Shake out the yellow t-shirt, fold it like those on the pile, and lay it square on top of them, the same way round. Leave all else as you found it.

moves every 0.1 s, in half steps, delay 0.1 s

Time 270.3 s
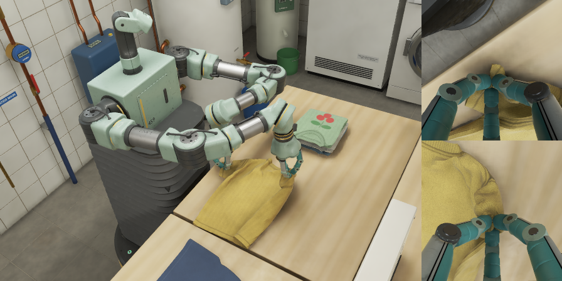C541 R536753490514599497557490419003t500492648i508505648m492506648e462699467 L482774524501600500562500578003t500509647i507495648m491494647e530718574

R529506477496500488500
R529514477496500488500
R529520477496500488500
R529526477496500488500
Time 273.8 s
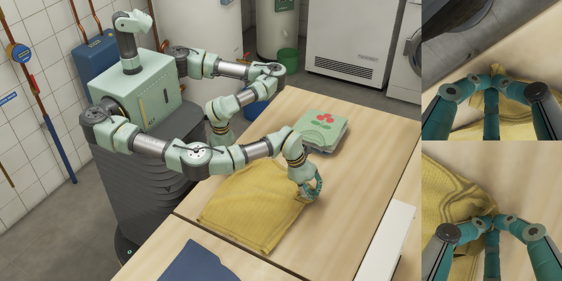C541 R554771481535593492553473420003t500492648i508505648m492506648e464715470 L482773528501600500562500578003t500509647i507495648m491494647e531717577

R500498515 L503498519
R500498515 L503498519
R501496513 L504498517
R501496513 L503498514
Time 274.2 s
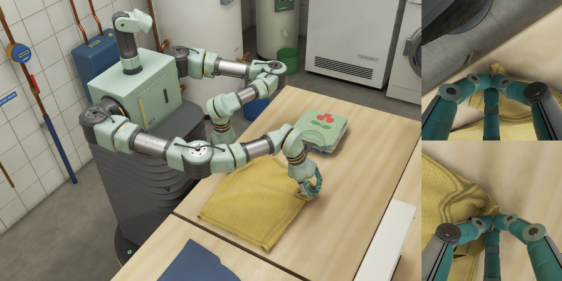C541 R554771484535593491553473420003t500492648i508505648m492506648e465715472 L483773532501600500562500578003t500509647i507495648m491494647e532717581

R500496511 L502498512
hold
hold
L497496501
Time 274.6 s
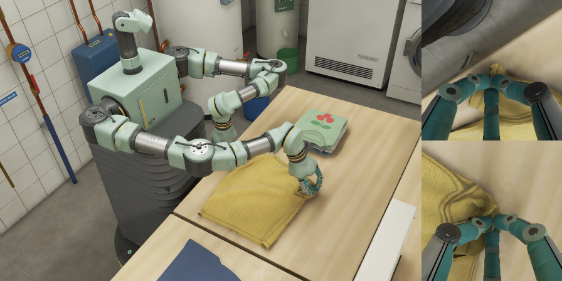C541 R555771486535593492553473420003t500492648i508505648m492506648e466715474 L484773534500600500562500578003t500509647i507495648m491494647e532717583

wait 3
R498492499m517489488
R500486500t500507495i489493492m510494492
R500482500t500492498i504502497m495502497
R498484499t500482499i515508499m486508499
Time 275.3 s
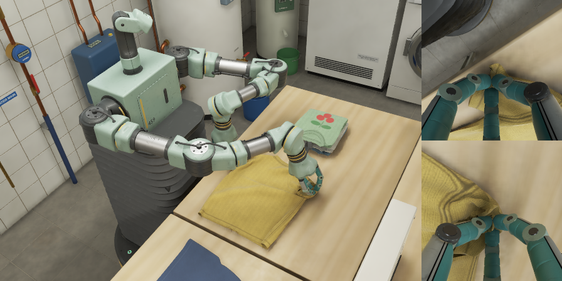C541 R555770486535593492553473420003t500491647i508505648m491505647e466714474 L484773534501600500562500578003t500509647i507495648m491494647e532717583

R498486499t500480500i517510500m484509500
Ri514508501m487508501
R496492500t500495500i506503500m494503500
R496494500m498501500
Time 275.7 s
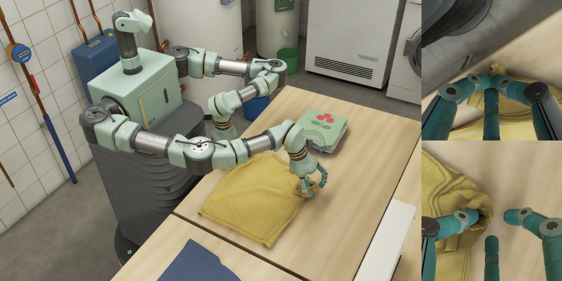C541 R556769486535593492553473420037t500472647i523513647m477513646e466713474 L484773534500600500562500578003t500509647i507495648m491494647e532717583

R496488498t500501500
R497480497
R497472497
R497468497
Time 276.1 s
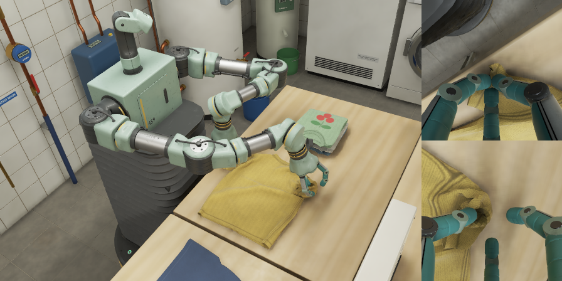C541 R556767485535593491553473420040t500472647i524514646m476514646e466712474 L484773534500600500562500578003t500509647i507495648m491494647e532717583

R496466498
R494464498
R494466500
R496472500
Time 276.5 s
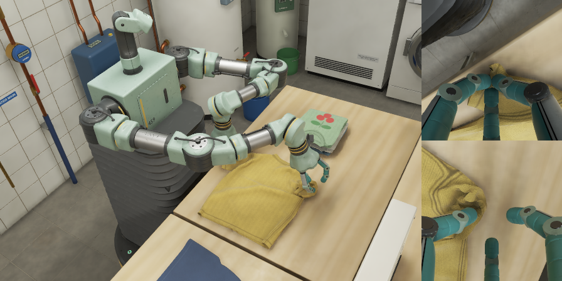C541 R556762485535593491553473420040t500472647i524514646m476514646e466709474 L484773534500600500562500578003t500509647i507495648m491494647e532717583

R496484500
hold
R496496498
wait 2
R481494499499498502500t500504500i497498500m503498500
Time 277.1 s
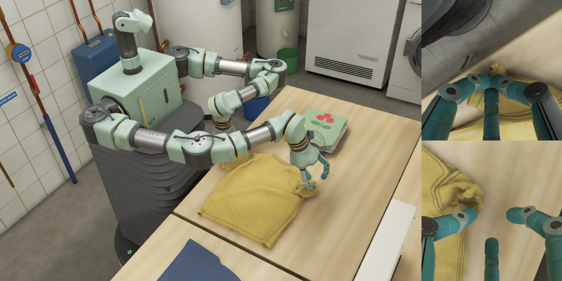C541 R556759485535593492553473420040t500472647i524514646m476514646e466708474 L484773534500600500562500578003t500509647i507495648m491494647e532717583

R467490495500496506500t500505500i496498500m504498500
R454486492501496509500t500505500i496498500m504498500
R445486493501496509500t500501500i499500500m501500500
R437486491503494510500t500504498i495497498m505497498
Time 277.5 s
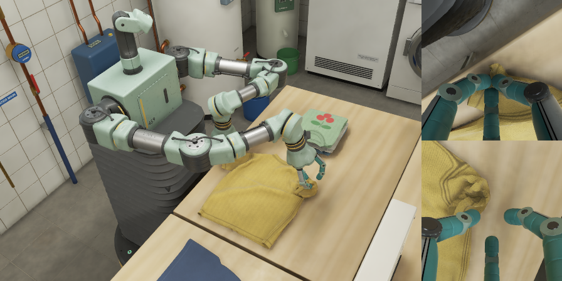C541 R551758484532594492555474421032t500477647i521512647m479512646e464707470 L484773534500600500562500578003t500509647i507495648m491494647e532717583

R430486491502492512500t500501500i498499500m502499500
R424484491501492513500t500503499i496498499m504498499
R421484494501492513500t500506498i492495497m507495497
R415486491502492516500t500499501i501500501m499500501
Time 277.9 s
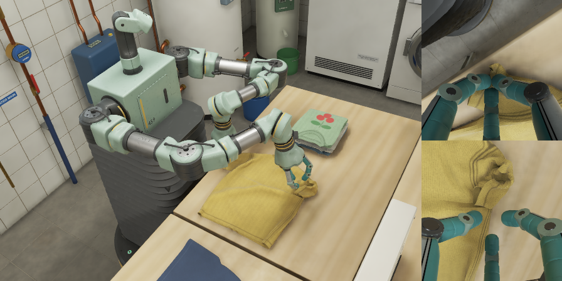C541 R540756483527596494560478423026t500479646i518511646m482511646e458705461 L484773534500600500562500578003t500509647i507495648m491494647e532717583

R409488489502492516500
R408492488502492516500
R407494490502490516500
R406498488503490514500
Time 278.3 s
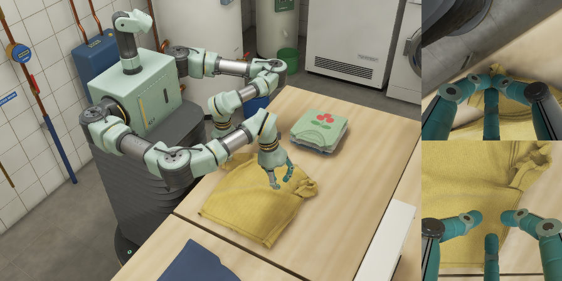C541 R524754481518598496565484426026t500478647i518510647m482510646e451701451 L484773534500600500562500578003t500509647i507495648m491494647e532717583

R402500486502490512500
R399502483502490512500
R395502481503490510500
R396504479501490509500
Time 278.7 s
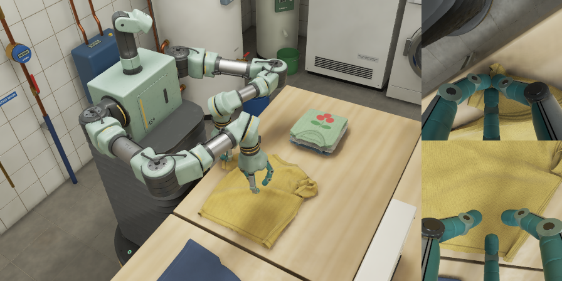C541 R507754479512599498571490430027t500478647i519511647m481511647e441699442 L484773534500600500562500578003t500509647i507495648m491494647e532717583

R401506479501490509500
R406506481501492509500e442506463
R410506483503492510500e441510465
R415508485503492510500
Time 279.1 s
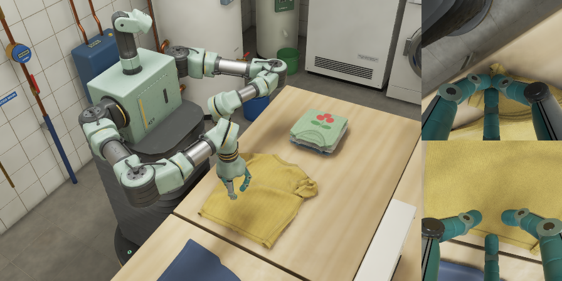C541 R487756474506600499576494435027t500478647i519511647m481511647e426699432 L484773534500600500562500578003t500509647i507495648m491494647e532717583

R420510489501492507500
R431510494501492507500
R440510499501492507500
R449516503500492504500
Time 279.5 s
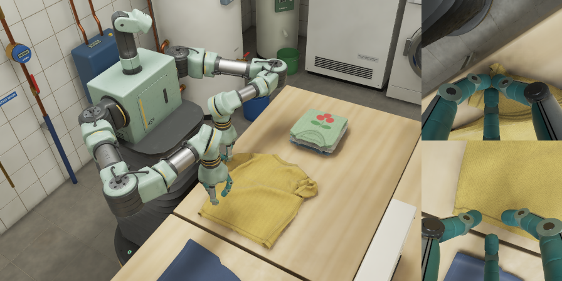C541 R474757472503600500579498438027t500478647i519511647m481511647e419700428 L484773534501600500562500578003t500509647i507495648m491494647e532717583

R456524508498492504500
R464530509499494502500
R472530510
R482522508500498500500
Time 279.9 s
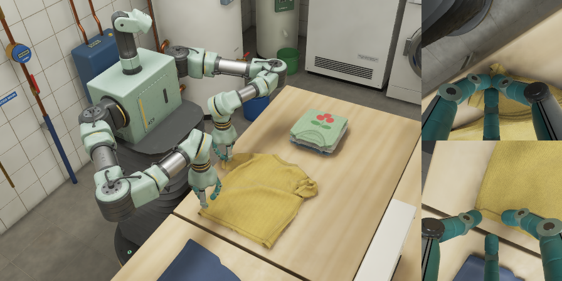C541 R466762473500600500582500442027t500478647i519511647m481511647e414702426 L484773534501600500562500578003t500509647i507495648m491494647e532717583

R490510504500498500500
hold
hold
hold
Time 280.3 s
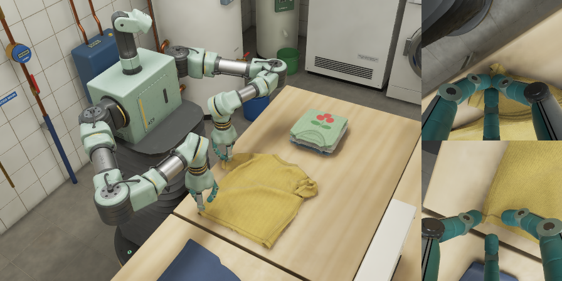C541 R464765474500600500582500443027t500478647i519511647m481511647e413704426 L484773534501600500562500578003t500509647i507495648m491494647e532717583

hold
hold
R501498503
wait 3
R498504504
R498512504
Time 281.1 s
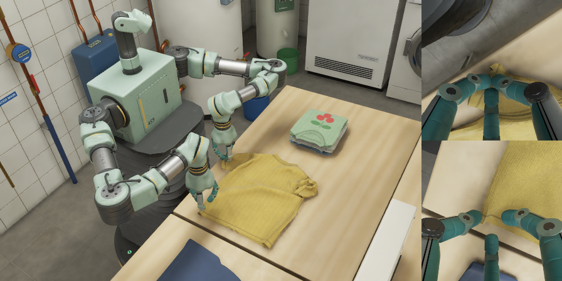C541 R464765474500600500582500443027t500478647i519511647m481511647e413704426 L484773534501600500562500578003t500509647i507495648m491494647e532717583

R500520506e506526500
R500524506
R498528506
R498526506
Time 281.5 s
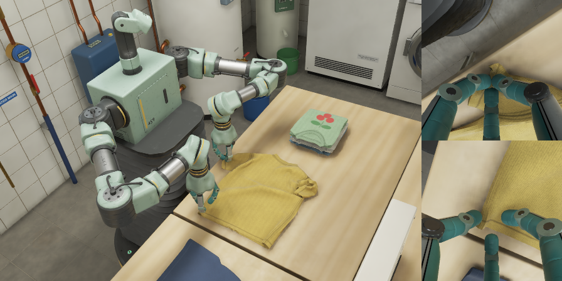C541 R464768474500600500582500443027t500478647i519511647m481511647e414707426 L484773534501600500562500578003t500509647i507495648m491494647e532717583

R498524504
R498518504
R499512502
hold
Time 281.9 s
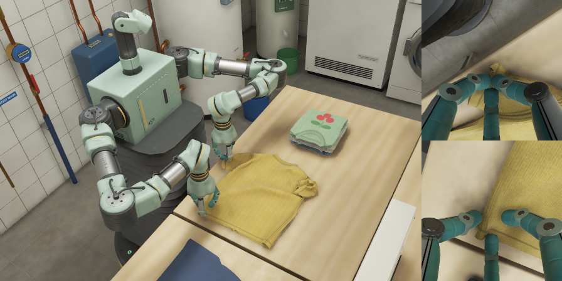C541 R464773475500600500582500443027t500478647i519511647m481511647e414711426 L484773534501600500562500578003t500509647i507495648m491494647e532717583

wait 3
R497500501
R497502501m500501500
Ri500501500
hold
Ri501501500
R499502502
hold
Rm499501501
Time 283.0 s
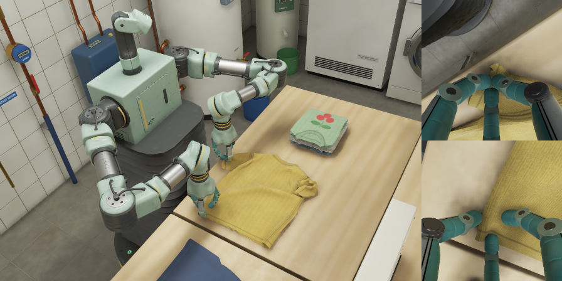C541 R464774475500600500582500443027t500478647i519511646m481511646e414712426 L484773534501600500562500578003t500509647i507495648m491494647e532717583

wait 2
Rt500505500i497499501m504499501
hold
Rt500506500i496498500m504498500
Rt500506500i495497500m505497500
Rt500505500
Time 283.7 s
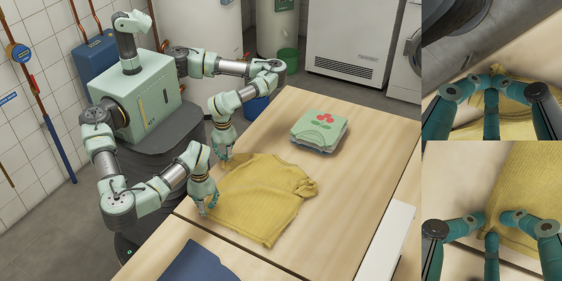C541 R464774475500600500582500443020t500483647i516509647m485509647e414711426 L484773534501600500562500578003t500509647i507495648m491494647e532717583

Rt500506500i496498500m504498500
Rt500506500i496498500m504498500
Rt500506499i496498500m504498500
Rt500506499i496497500m504498500
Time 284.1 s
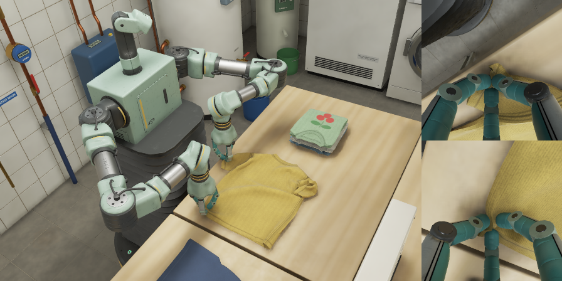C541 R464774475500600500582500443008t500490647i512507647m489506646e414712426 L484773534501600500562500578003t500509647i507495648m491494647e532717583

R497504501t500507499i495497500m504497500
Rt500502499i499499499m503498500
R496504500t500506497i494496497m506496497
Rt500510495i489493494m510493494
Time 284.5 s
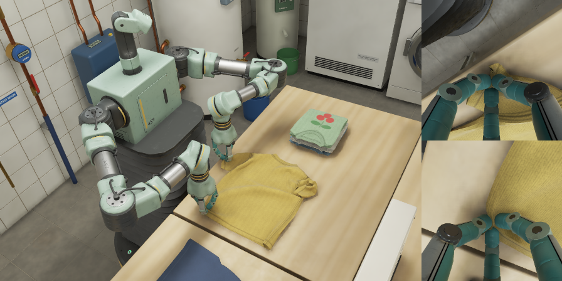C541 R464774475501600500582500443005t500492648i511507648m491506648e414711426 L484773534501600500562500578003t500509647i507495648m491494647e532717583

Rt500512494i486492493m512492493
R497502503m512492493
hold
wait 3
R497498501t500513493i487492492m514491492 L502488501t500488494i484510490m514509492
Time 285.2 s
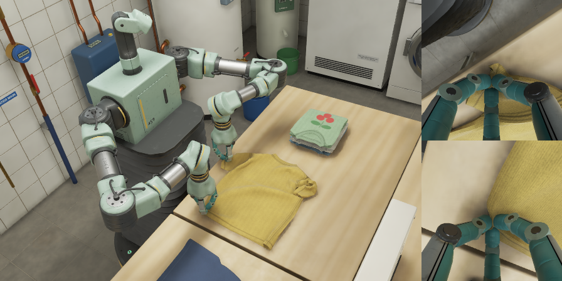C541 R464774475500600500582500443003t500492648i509505647m491506647e414711426 L484773534501600500562500578003t500509647i507495648m491494647e532717583

R497494501i486492492 L505478498500504500500
R498488499 L508470497500506500500
R500484500 L510468496500506500500m514509491
R503480499 L511466494500508500500
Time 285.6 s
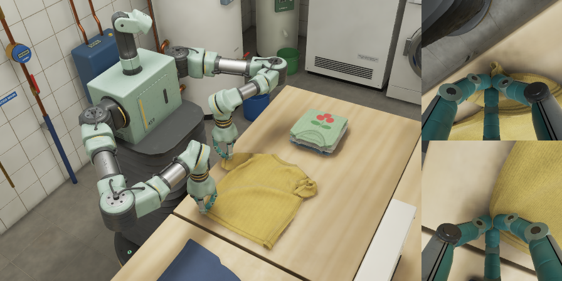C541 R464773475500600500582500443003t500492648i509505647m492506647e414711426 L485769533500600500564500577003t500509647i507495648m491494647e533715584

R505478498 L514464493500508500500
R506478496m514491491 L516464492500510500500
R506480496 L519464490500510500500
R506480496 L522466488500510500500
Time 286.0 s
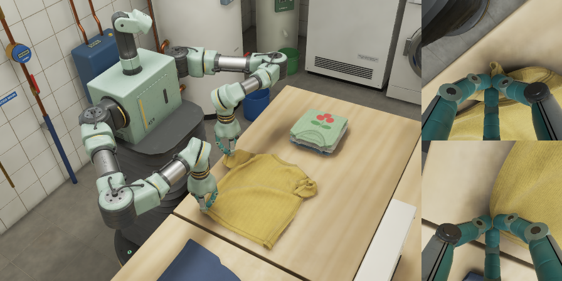C541 R465769474500600500582500443002t500492648i509505647m492506647e414708426 L488763532500600500568500573003t500509647i507495648m491495647e533710584

R509482495 L526468485500510500500
R511482494501500503500 L529470482500514500500
R512484492 L532472481500516500500
R515484491503500503500 L536476476500520500500
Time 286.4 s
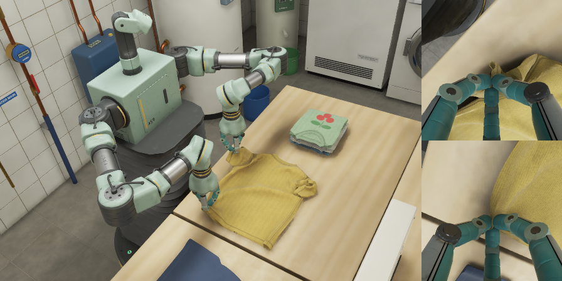C541 R467767473499600501582501443002t500492648i509505647m492506647e415706426 L492758529500600500574500568003t500509647i507495648m491495647e533705585

R517486490503498503500 L540478471500520500500
R518488488503500503500 L543482468500522500500
R518488488503500503500 L545486464498520499500
R518492488503500503500 L544492466498520499500
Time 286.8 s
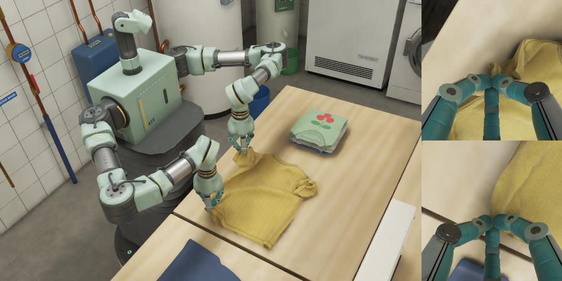C541 R470764470497600503582504443002t500492648i509505647m492506647e416704427 L501755522500600500583500556003t500509647i507495648m491495647e533699585

R521494487502500505500 L543496468498520499500
R521500487502500505500 L542504472500522500500
R520502489502500505500 L544512472501520498500
R517506490503500503500 L542518472501520498500
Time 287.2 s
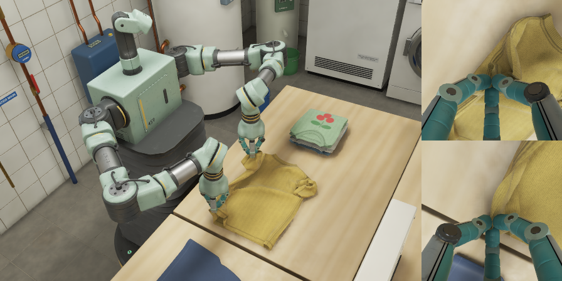C541 R474764468494600504582507444002t500492648i509505647m492506647e418704427 L508755517499600500589500547003t500509647i507495648m491495647e533698583

R515508489503500503500 L541520474498520499500
R515510489503500503500 L538522475498520499500
R515510491502500505500 L535524478498518499500
R513510490 L530524480500516500500
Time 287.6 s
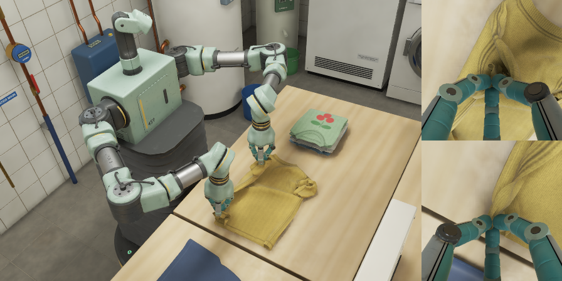C541 R477766466491599506582511444002t500492648i509505647m492506647e420705428 L516759512500600500594500535003t500509647i507495648m491495647e532699581

R513510490501500503500 L524524484500514500500
R512510492 L521524485499512497500
R510510496 L518524488499510497500
R508512497500500500500 L517524490498510499500
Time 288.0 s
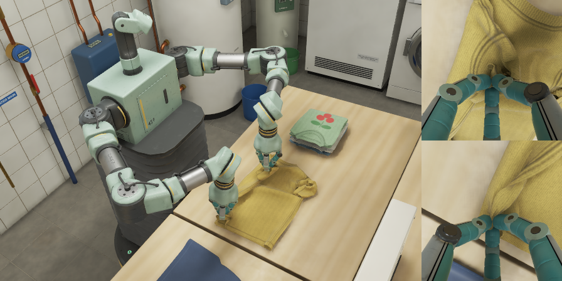C541 R479768464489599507582513444002t500492648i509505647m492506647e422707429 L521764509500600500596500527003t500509647i507495648m491495647e532701578

R506512496 L515524491500508500500
R506510496502500501500 L512524492500508500500
R505508498 L511522494500508500500
R503506499e510520506 L510520496
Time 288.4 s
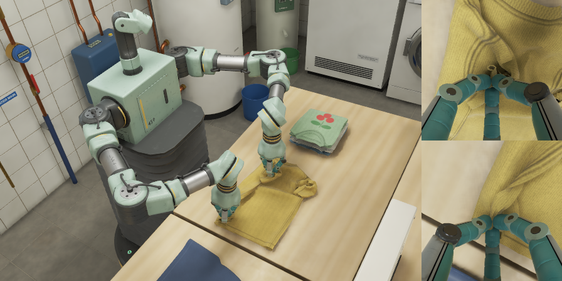C541 R481771463489599508582514444002t500492648i509505647m492506647e423709430 L523769507500600500598500522003t500509647i507495648m491495647e531704577

R503506499e507516503 L508518497498506499500
Re507512505 L503512499
R500504500
hold
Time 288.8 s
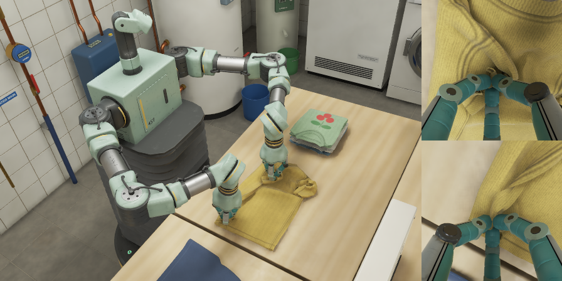C541 R481772463488599508582514444002t500492648i509505647m492506647e423711430 L525772506500600500598500519003t500509647i507495648m491495647e531706576

hold
hold
R499496502499500502500
hold
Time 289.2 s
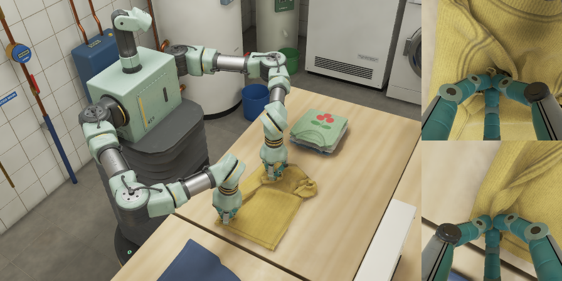C541 R482772463489599508582514444002t500492648i509505647m492506647e423711430 L525772506500600500598500519003t500509647i507495648m491495647e531705576

L501496503
hold
R497498501
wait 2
R497494503502500501500 L498492504505500504500
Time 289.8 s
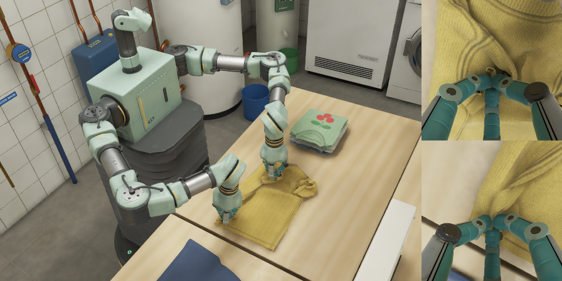C541 R481772463488599508582514444002t500492648i509505647m492506647e424711430 L525772506500600500598500519003t500509647i507495648m491495647e531705576

R497492503505500504500 L498488504507500509500
R497490503506500507500 L497482503510500513500
R496490505507500509500 L497478503509500515500
R496488505507500509500 L494476504510500517500
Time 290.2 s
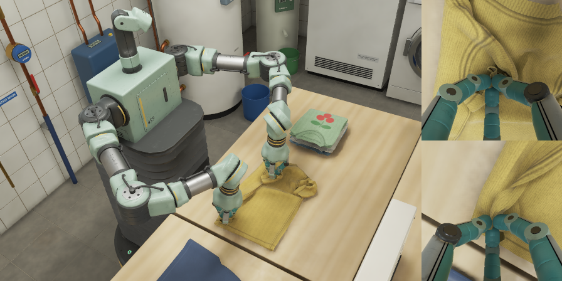C541 R481771463484598511581519445002t500492648i509505647m492506647e425710431 L525770506493600505598506519003t500509647i507495648m491495647e531704574

R494486504508500512500 L493474506511500520500
R494484504510500513500 L491474507515500521500
R493486506510500513500 L491474507515500521500
R493486506510500513500 L490476509517500522500
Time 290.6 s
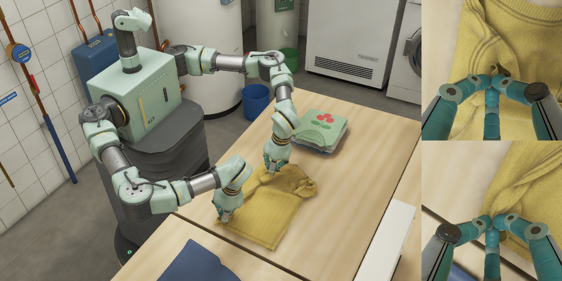C541 R480769464477596517579528446002t500492648i509505647m492506647e426708432 L523765508481597513597517520003t500509647i507495648m491495647e529701570

R491488505512500513500 L489476511517500522500
R491486505513500512500 L487476510516500524500
R491486505514502512500 L487478510514500523500
R491488507513500512500 L486478507513500521500
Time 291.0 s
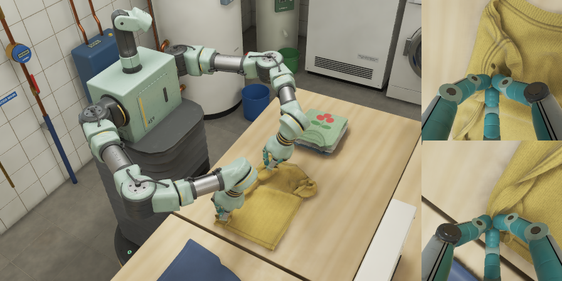C541 R479767465471593523577537448002t500492648i509505647m492506647e428707432 L521762509468592521594527522003t500509647i507495648m491495647e528699566

R493490506513500512500 L486480507513500521500
R493492508511500509500 L485482509514500519500
R493492506511502509500 L487486512512500518500
R491494505510502508500 L487490510511500515500
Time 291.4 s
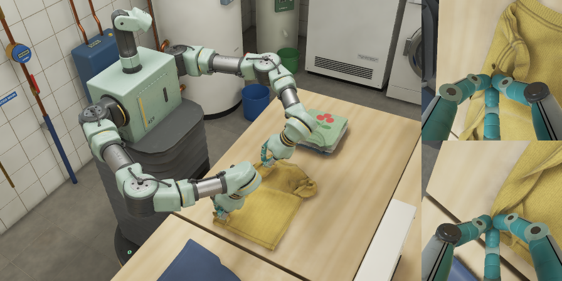C541 R477766466465588531574546451002t500492648i509505647m492506647e429706433 L519759510457586529590537524003t500509647i507495648m491495647e525698561

R491494505509500506500 L491492507508500512500
R494496504505500504500 L491494505506500507500
hold
hold
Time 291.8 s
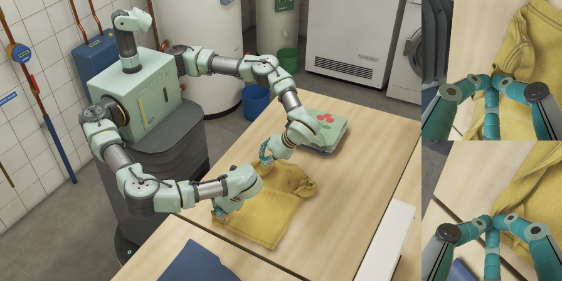C541 R476765466462586535572551453002t500492648i509505647m492506647e429706433 L517757511452581533587541527003t500509647i507495648m491495647e524698558

L498498504
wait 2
R496496505 L495494507
R493496506 L492492510
R491494505 L488488513500498500500
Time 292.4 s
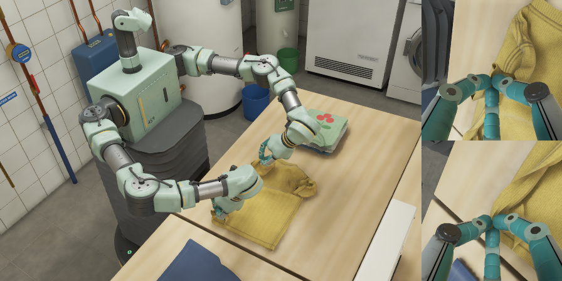C541 R476765466461585535572551453002t500492648i509505647m492506647e430706433 L517757512452581533587541527003t500509647i507495648m491495647e523698558

R491494505 L487486512
R491494507 L484482513501498498500
R491494507 L482482512501498498500
R491494507 L481482514501496498500
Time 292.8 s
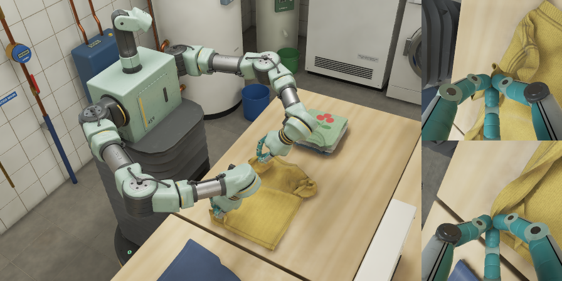C541 R475765467462586535572551453002t500492648i509505647m492506647e429706433 L515755513452581533587540528003t500509647i507495648m491495647e525697561

R491494507499500497500 L481482514501496498500
R490494509 L481480516
R488494508 L480480518501498498500
R489494506 L479480515501496498500
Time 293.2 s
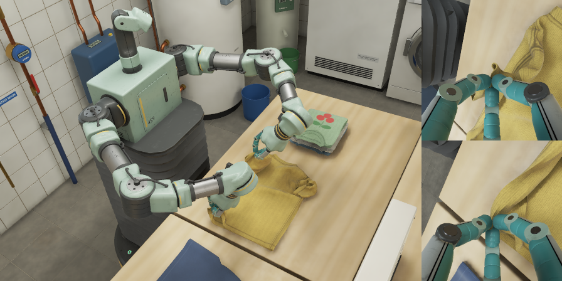C541 R473764468462586534572550453002t500492648i509505647m492506647e427706432 L512752515452582532587539529003t500509647i507495648m491495647e526695565

R489494506 L479478513502496496500
R491494507 L481480510
R491494507 L481480510501498498500
R491494507 L484482508501498498500
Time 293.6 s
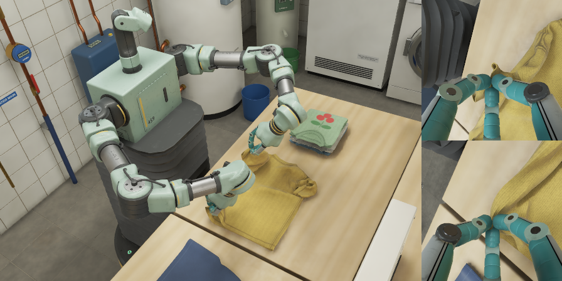C541 R471763469462586534572550453002t500492648i509505647m492506647e425705431 L509748517453582532587537532003t500509647i507495648m491495647e528693568

R491494507 L485484511
R493494506 L488486508501498498500
R494494504 L488488508
hold
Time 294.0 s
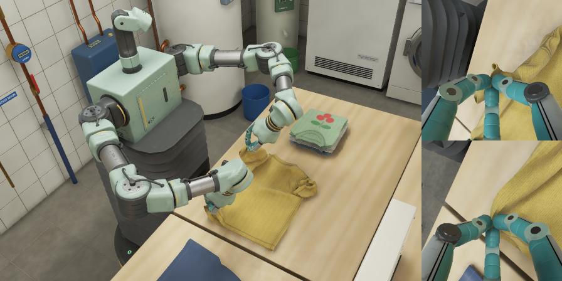C541 R470763470463586534572550453002t500492648i509505647m492506647e425705431 L507746518454583532587536533003t500509647i507495648m491495647e528692570

hold
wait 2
R502498501498500499500 L500502500
R504498500 L503508497499500502500
R507498499 L508512497501500503500
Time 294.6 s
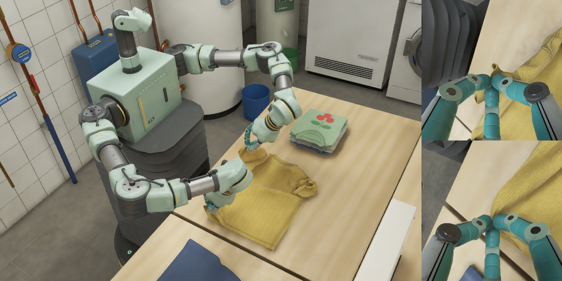C541 R471763470463586534573550453002t500492648i509505647m492506647e425704431 L506746518453583532587536533003t500509647i507495648m491495647e528693570

R508500497 L510516496501500503500
R510500496 L513516495500502504500
R510502496 L515518495500502504500
R511502494 L516518493502502505500
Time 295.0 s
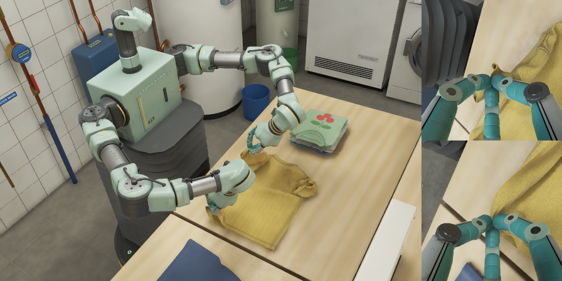C541 R472763469463586534572550452002t500492648i509505647m492506647e426704431 L509749517452581533586538533003t500509647i507495648m491495647e528694568

R512504492 L516520492502502505500
R510504491 L518522488502504505500
R510506491 L521524487
R509506493499500497500 L519526486499504502500
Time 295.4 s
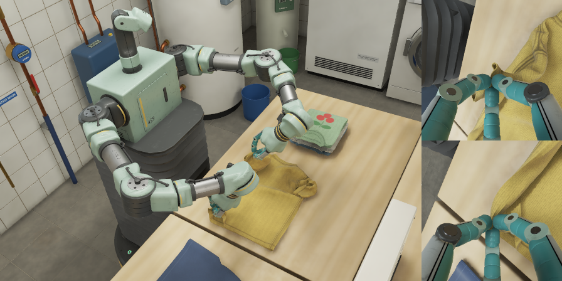C541 R475764467463586534572550453002t500492648i509505647m492506647e428705432 L512753515449579535586541532003t500509647i507495648m491495647e526696564

R511506494 L518526488497504501500
R513506495497500497500 L518526488497504501500
R513506495e516514509 L521526487497504501500
R511508494497500497500e514518508 L521528487497504501500
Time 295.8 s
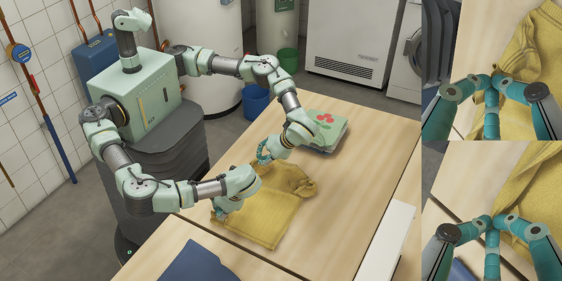C541 R477766465464587533573548452002t500492648i509505647m492506647e429706433 L516758512449579535586542529003t500509647i507495648m491495647e524698559

R509510493 L521528487497504501500
R509508493497500497500 L520522489496502500500
R510510496497500497500 L517522490496502498500
R507508499497500497500 L516520492496502498500
